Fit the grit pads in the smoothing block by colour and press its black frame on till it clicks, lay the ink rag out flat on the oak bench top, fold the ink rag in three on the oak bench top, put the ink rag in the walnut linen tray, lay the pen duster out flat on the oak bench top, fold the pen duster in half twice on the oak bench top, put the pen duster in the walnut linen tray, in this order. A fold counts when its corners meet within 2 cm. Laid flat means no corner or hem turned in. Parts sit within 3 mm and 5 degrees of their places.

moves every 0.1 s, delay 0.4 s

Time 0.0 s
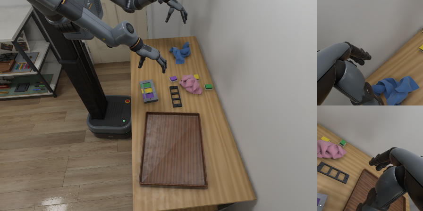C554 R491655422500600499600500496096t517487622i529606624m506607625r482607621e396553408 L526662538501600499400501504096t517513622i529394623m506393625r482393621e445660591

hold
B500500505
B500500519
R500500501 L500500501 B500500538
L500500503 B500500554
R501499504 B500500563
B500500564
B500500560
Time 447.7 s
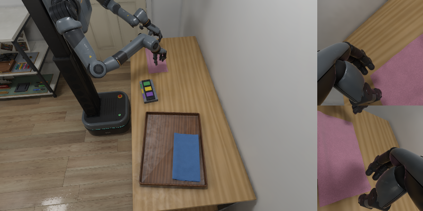C554 R499715501499600491555508583042t517517624i526576625m506576624r487541566e416669432 L489716561495600499400495493042t517482623i526424625m506424625r487460567e398666617

R497511499499483501500 L497512498499498502500
R497511500498482501500 L497512498499498502500
R497512500498482501500 L497512498500499502500
R497511500499483501500 L497512498500499502500
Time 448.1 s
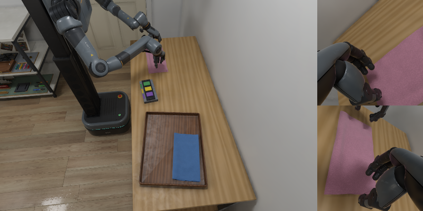C554 R498720500500599490531510595042t517517624i526576625m506576624r487541566e421666430 L488721560492600499401492491042t517482623i526424625m506424625r487460567e397668615

R496511499499486501500 L497511498
R496510500499490501500 L496510498500499501500
R496509500499494501500 L496509499
R496508501500497500500 L497509499
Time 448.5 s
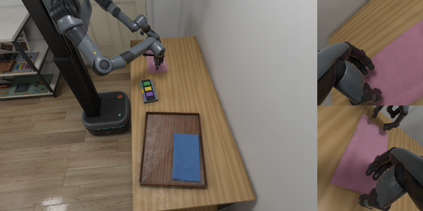C554 R497725500502599487504512599042t517517624i526576625m506576624r487541566e426663432 L486726559489599498401489488042t517482623i526424625m506424625r487460567e398669614

R497508500500499500500 L498508499
R498507500 L499506499
R499505500 L500504500
R499504500 L500503500
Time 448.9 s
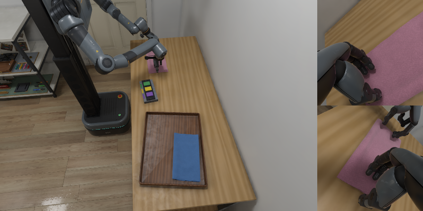C554 R495730500503599486488514598042t517517624i526576625m506576624r487541566e428663434 L485731559487599498402487487042t517482623i526424625m506424625r487460567e397670612

R500503500 L499503500
R500502500
hold
L500502500i500501500
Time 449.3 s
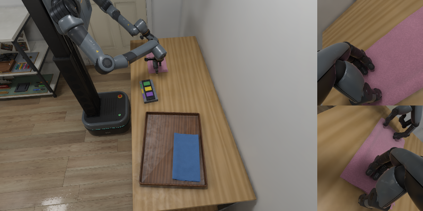C554 R494733500503599486487514598042t517517624i526576625m506576624r487541566e428663435 L485734558487599498402487487042t517482623i526424625m506424625r487460567e396670612

hold
Ri500501500
hold
hold
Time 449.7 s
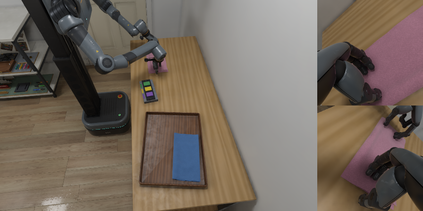C554 R494733500503599487487514598042t517517624i526575625m506576624r487541566e428664435 L485734558488599498402488487042t517482623i526424624m506424625r487460567e396671611

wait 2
R499501500 L500502500500501501500
R498501500500501500500 Li500500501
R497500500500502500500 L501502500500502500500
R496500499500503500500 L502502501500503500500
R495500499500505500500 L503502501500505501500
R493501500500506500500 L504502501500506501500
R491501501500507500500 L505502501500507501500i500497500
R489500501500508500500 L506501502500508500500i500496500
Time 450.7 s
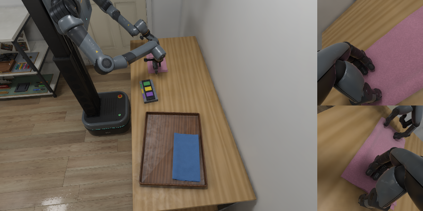C554 R493734500503599487489514598042t517517624i526576625m506576624r487541566e427664434 L485734558488599498401488489041t517482623i526425625m506424625r487460567e396670612

R487500501500509500500 L507501501500510500500i500495500
R486500502501511500500 L509502501500511501500i500495500
R486501502501512500500 L510502500500512501500
R485501503500512500500 L510501500500512500500i500495500
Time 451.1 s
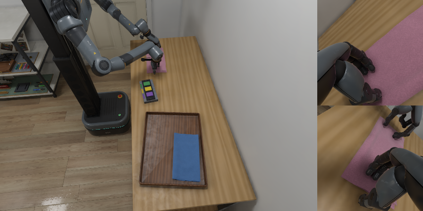C554 R490734500502599487497513599042t517517624i526576625m506576624r487541566e423665432 L486734559488599499401488497040t517482623i526427625m506424624r487460567e398669613

R484500504500513500500 L510501500500513500500
R484500505500513500500 L511502499500514500500
R484501506500513500500 L511501498500514500500i500497501
R484502507500514500500 L511501497500514501500e517488502
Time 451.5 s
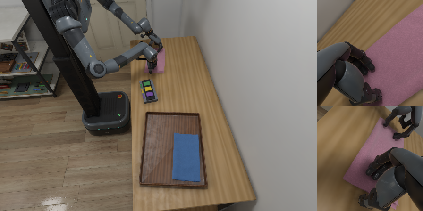C554 R484734500499599487513513598042t517517624i526576625m506576624r487541566e415667429 L490734559487599501402487513041t517482623i526425624m506424624r487460567e402666615

R483501508500515500500 L511501497500514501500
R483501509500515500500 L511502496500515500500
R484501510500514500500 L511502495500515500500
R485501510500515500500 L511502494500515500500
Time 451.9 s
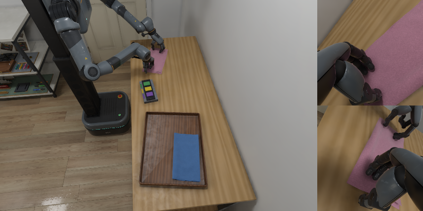C554 R477733502497599488532513594042t517517624i526576625m506576624r487541566e406671428 L494734559488599503406488532042t517482623i526424624m506424624r487460567e407663616

R485501511500515500500 L511502493500515500500
R485501512500515500500i500499500 L511502493501516501500
R486501514500515500500 L510502492501516501500
R487501515500515500500 L510502491500515500500
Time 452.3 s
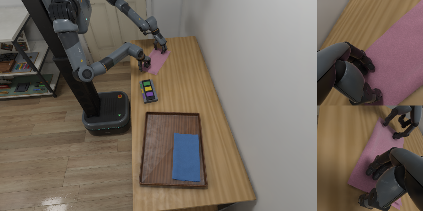C554 R470734506495599489552512585042t517517624i526576625m506576624r487541566e396675430 L499734557489599506415488552042t517482623i526425625m506424625r487460567e414658615

R489501515500515499500 L509502490500515500500
R490501514500514499500 L508501490500515501500i500495500
R490501514500514500500i500501500 L506501489500514501500
R491501515500514500500 L506501489501514500500
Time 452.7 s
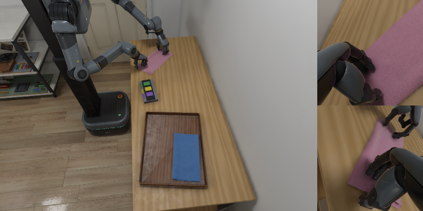C554 R463734511492599491570512570042t517517624i526575625m506576624r487541566e385679437 L504734555491599509430487570041t517482623i526425625m506424625r487460567e421654612

R491501515500513500500 L504501489501514500500
R490501514500513500500e489501516 L502502489500514500500
R490500513500513500500e496500508 L501502489500513500500i500498501
R490501513500512500500e501500503 L499501489501512501500
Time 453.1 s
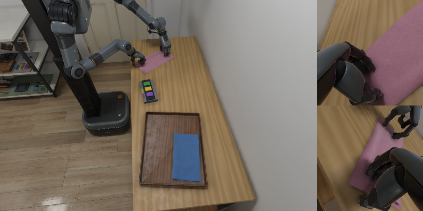C554 R458734517491599493584511553042t517517624i526575625m506576624r487541566e377682446 L508734551493599510447488584042t517482623i526423625m506424625r487460567e428651607

R490501512500511499500e503501502 L498501489501511501500
R491501512500510500500e504501502 L497502490500511500500
R491501511500509500500e504501504 L495502490500510500500
R492501510500509500500e502501506 L494502492501509500500
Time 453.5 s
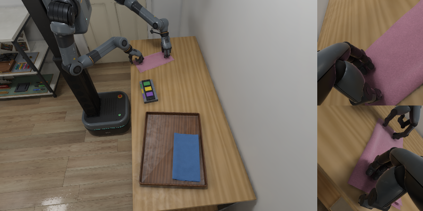C554 R454734523490599496593511535042t517517624i526576625m506576624r487541566e372682453 L509734546495599511465488593042t517482623i526423624m506424625r487460567e432650600

R492501509500508500500e501501506 L494502492501508500500i500498500
R491501508500507500500e501501504 L493502493500507501500
R491501504 L492502496500504501500
R491501501 L491502498
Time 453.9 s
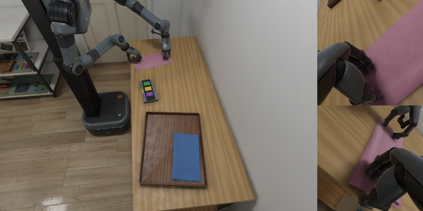C554 R449734528491600497597510520042t517517624i526576625m506576624r487541566e374683454 L509734542497599512480488597042t517482623i526424625m506424625r487460567e434649596

R491501499 L490502499
R491501499500500500500i500499500 L490502500
R491501499 L490502500
R491501498 L490502500
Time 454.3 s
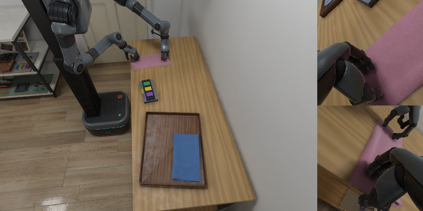C554 R446734531491600498599509510042t517517624i526576625m506576624r487541566e373683456 L506734539498599512490488599042t517482623i526424625m506424625r487460567e435649595

R492501498 L491502499
R493501499i500499501 L492502500501500500500i500499500
R494501499500500500500m500499501 L493502500
R495501499i500498500 L494502500
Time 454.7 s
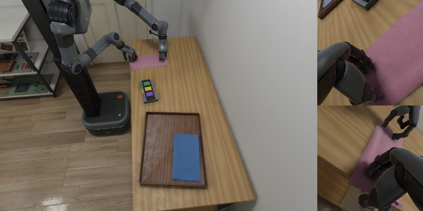C554 R442734531491600498599509510042t517517624i526576625m506576624r487541566e371682455 L502734539498599512490488599042t517482623i526423625m506424625r487460567e433650598

R497501500m500499500 L496502500i500499500
R498501500m500500499 L497502501
L498502501i500499500
R499501500m500501500
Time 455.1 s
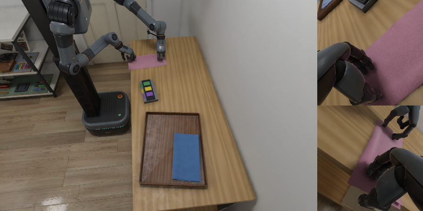C554 R439734530492600499599508510042t517517624i526577625m506576625r487541566e368682454 L499734538498599512490488599042t517482623i526424625m506424625r487460567e431651601

hold
hold
Li500500501
hold
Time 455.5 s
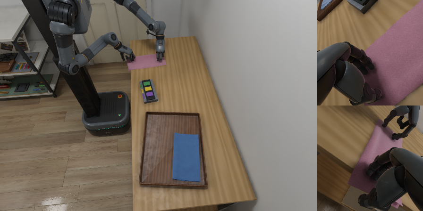C554 R438734530492600498599508510041t517517624i526575625m506576624r487541566e368681453 L498734538498599512490488599042t517482623i526424624m506424625r487460567e430651602

hold
Ri500500499
L499502500
R500501500500502500500 L499502498501501500500i500499500
R500500501500503500500 L499502496501503500500
R499500501500503500500i500500501 L499502495500503500500
R500500501500503500500 L499502494500503500500
R500500501500503500500e504501500 L499501494501503500500i500497500
R500501500500503500500 L500501494501503501500i500496500
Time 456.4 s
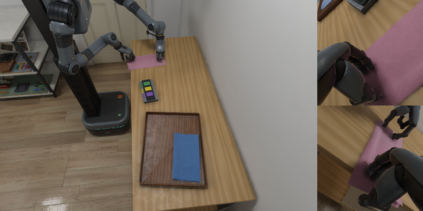C554 R438734530492600499599508509042t517517624i526575624m506576624r487541566e367681453 L498734538498599512491488599041t517482623i526425625m506424625r487460567e431651601

Ri500501500e505501498
L500501498i500496500e502497499
hold
hold
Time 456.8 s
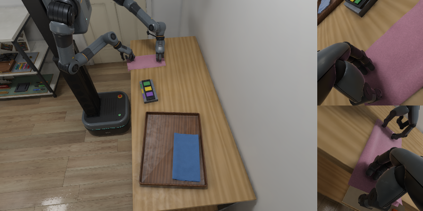C554 R437734531492600499600508505042t517517624i526575625m506576625r487541566e367682455 L498734536499599512496488599041t517482623i526426625m506424625r487460567e431651599

hold
hold
hold
R500500500
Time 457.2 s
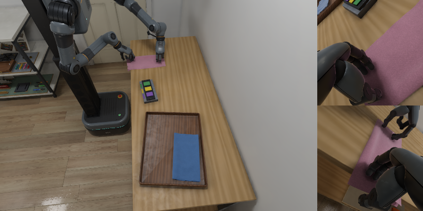C554 R437734531492600499600508503042t517517624i526575625m506576625r487541566e368682454 L498734535499599513497487599042t517482623i526424624m506424624r487460567e433650598

L500499500
R500499499 L499496500i500498501
R500497499 L499493499500500499500
R500496499 L498490500499499499500i500502500
R499494499501499498500 L495488501498497499500
R498492499502499495500 L493487503497496498500
R497492498503498493500 L490485507495494497500
R497493497504497491500 L486485509493492497500
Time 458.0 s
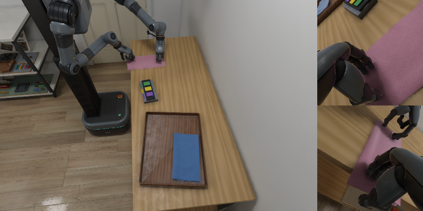C554 R437733530492600499600508503042t517517624i526576625m506576625r487541566e368682454 L498733534499599513497487599043t517482623i526422625m506424625r487460567e432650599

R498495495504497490500 L482487509492490496500
R498497494504497490500 L479490508491489496500
R498497493505497490500 L478493507491488496500
R498498492504497490500 L480496505491489496500
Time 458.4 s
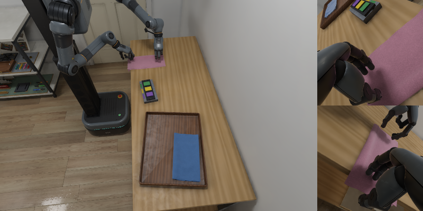C554 R437730530498600502600502505042t517517624i526576625m506576625r487541566e367681450 L495727535501600508491492599042t517482623i526424625m506424625r487460567e428649608

R498499494503498494500 L487499502494493497500
L496500500
hold
hold
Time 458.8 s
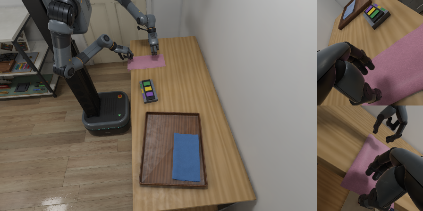C554 R437728528512599509599487509042t517517624i526576625m506576625r487541566e364678442 L486722539507600496475505597042t517482623i526424625m506424625r487460567e415651621

hold
hold
R499499495501499495500t500495500i500505500m500505500 L490499500496495498500t500506500i501495500m500494500
R500498490503498491500t500494500i501506500m500506500 L481498501493490496500i501494500
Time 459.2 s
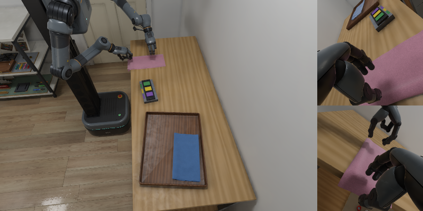C554 R436728526517598512598481510042t517517624i526576625m506576625r487541566e364676438 L483722539511599492469511594042t517482623i526424625m506424625r487460567e410653624

R499498488505497490500 L476497502491488495500
R498497489505497490500e503489478 L476496501490488494500
R498498489505497490500 L476497501490488494500
R499498490505497490500 L477497502491488495500
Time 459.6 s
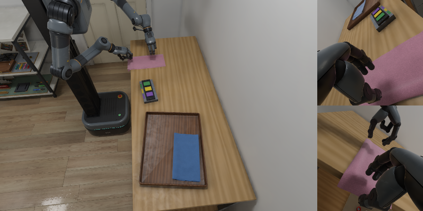C554 R437728526520597512597479511044t517517624i526577625m506577625r487541566e364676437 L482722539512599490467514593044t517483623i526423625m506423625r487460567e408654625

R499499490504497490500 L477498502491488495500
R499500490504497490500 L477498501491488495500
R498502490505497490500 L476498500491488495500
R497503489505497490500 L476500500491488495500
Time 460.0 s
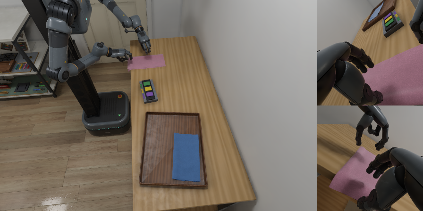C554 R437727521534592520592464513054t517512624i527582625m506582625r487541566e364671428 L472720539522595480453529583053t517488623i527418625m506418625r487460567e387661627

R497504489505497490500 L476502500491488495500
R497505490504497490500 L475503499491488494500
R497505492504497490500 L475504498491487494500
R498505493505497490500 L476505498491487495500
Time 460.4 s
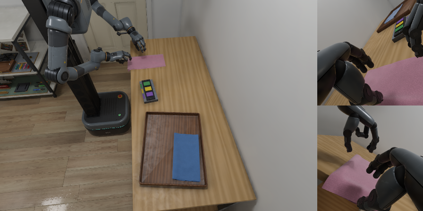C554 R437726517546584528585449514054t517512624i527582625m506582625r487541566e368667421 L463719539533590472442543569054t517488623i527418625m506418625r487460567e363668620

R498506494505497490500 L476507497491488495500
R498506495504497491500 L478508497491488495500
R500507496503497493500 L479509498491488495500
R501508497502498495500 L480509498491488495500
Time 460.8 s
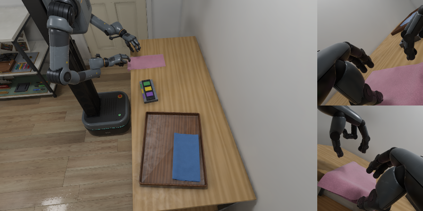C554 R436728513557574535576436514054t517512624i527582625m506582625r487541566e373665417 L453719538546582467435557551054t517488623i527418625m506418625r487460567e339670605

R501508497501499497500 L480513497491488495500
R502508498 L480516497491489495500
R503508498 L484518497492490496500
R503507499500500500500 L489519498493491497500
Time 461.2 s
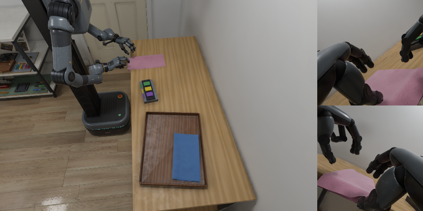C554 R435730511564564543566426512054t517512624i527582625m506582625r487541566e378666417 L443722536558574466432567530054t517488623i527418625m506418625r487460567e324666589

R502507499 L495518498494493497500
R502506499 L499516499496495498500
R502505500 L501514500498497499500
R502504500 L501511500
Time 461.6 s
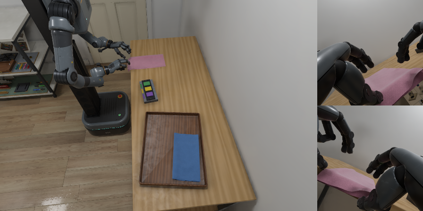C554 R436733510566561544563424512054t517512624i527582625m506582625r487541566e380667418 L436728535569565468434575509054t517488623i527418625m506418625r487460567e320663579

L501509500500499500500
R501501500 L501506500
L501503500
R501501500 L502501500
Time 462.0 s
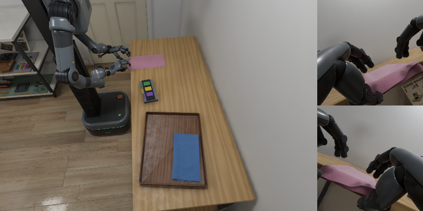C554 R437736510566561544563424512054t517512624i527582625m506582625r487541566e381668420 L435735535574560470437577499054t517488623i527418625m506418625r487460567e323666575

R505502501 L506501500
R510502501 L511502501
R514502501 L514502502
R515501501 L515501502
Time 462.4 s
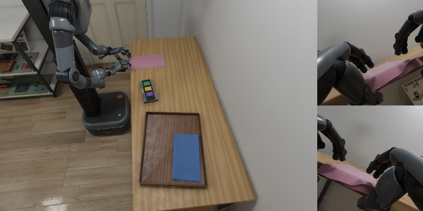C554 R438737510566561544563424512054t517512624i527582625m506582625r487541566e381669420 L435738535574560470437578498054t517488623i527418625m506418625r487460567e324667574

R514499501 L513500501
R512498501 L511498501
R508497501 L507496501
R504495501 L504495500
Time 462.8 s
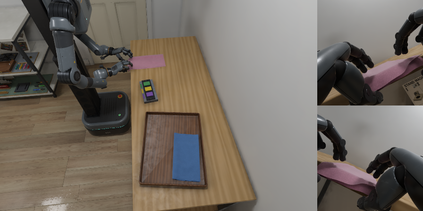C554 R441737510566561544563424512054t517512624i527582625m506582625r487541566e383669421 L439738535574560470437577498054t517488623i527418625m506418625r487460567e327669574

R500493500 L501494500
R498492499 L498492500
R498492499 L497492500
R498492500 L498492499
